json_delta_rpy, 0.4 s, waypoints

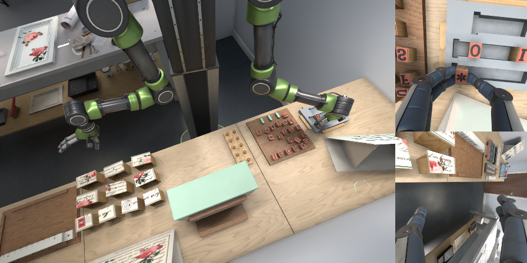R 218 -594 1083, 26 -72 -65, 22 -61 76, 126, tips 0 -75 146, 12 74 147, -12 74 147. L 227 638 904, -11 -5 -99, -19 98 -3, 18, tips 0 18 145, 12 -16 147, -12 -16 147. Base. Camera 611 -22 1799, -46 -2 -89, 15 98 -10

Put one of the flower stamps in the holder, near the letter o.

{"right": {"position": {"x": -0.3, "y": 0.0, "z": 0.0}, "rotation": {"roll": 0.1, "pitch": 0.0, "yaw": 0.0}, "index": {"index_x": 0.0, "index_y": -0.1, "index_z": 0.0}, "middle": {"middle_x": 0.0, "middle_y": -0.1, "middle_z": 0.0}}, "left": {"position": {"x": 1.1, "y": 0.3, "z": -2.8}, "rotation": {"roll": 0.1, "pitch": 0.1, "yaw": 0.0}, "grip": 0.02, "thumb": {"thumb_x": 0.0, "thumb_y": -7.6, "thumb_z": -2.5}, "index": {"index_x": 0.0, "index_y": 6.2, "index_z": -2.1}, "middle": {"middle_x": 0.0, "middle_y": 6.1, "middle_z": -2.0}}, "base": {"forward": 0.0, "left": 0.1, "turn_left": 0.0}}
